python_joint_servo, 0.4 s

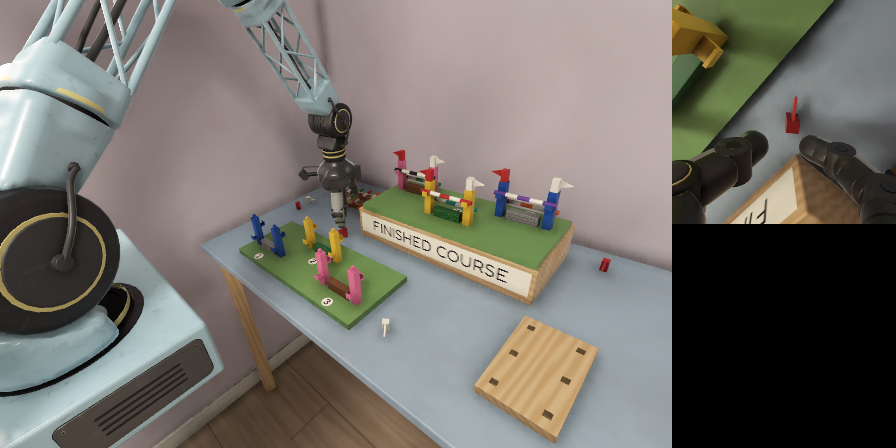R joints -27 43 -11 106 17 31 -35, 681 212 77, 2 3 -100, 78 63 4, 25, tips 0 -25 176, 30 125 157, 0 23 178, -30 125 157. Torso joints 500. Base. Camera 114 -432 544, 56 66 -50, 72 -69 -12
arm.servo_j([-0.468, 0.758, -0.194, 1.848, 0.302, 0.533, -0.609])
arm.gripper.move(0.025)
arm.move_thumb(0.000, -0.025, 0.176)
arm.move_index(0.030, 0.125, 0.157)
arm.move_middle(0.000, 0.023, 0.178)
arm.move_ring(-0.030, 0.125, 0.157)
torso.move(0.500)
base.move(0.000, 0.000, 0.000)

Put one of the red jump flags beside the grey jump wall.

arm.servo_j([-0.476, 0.794, -0.196, 1.820, 0.316, 0.516, -0.576])
arm.gripper.move(0.026)
arm.move_index(0.030, 0.124, 0.157)
arm.move_ring(-0.030, 0.124, 0.157)
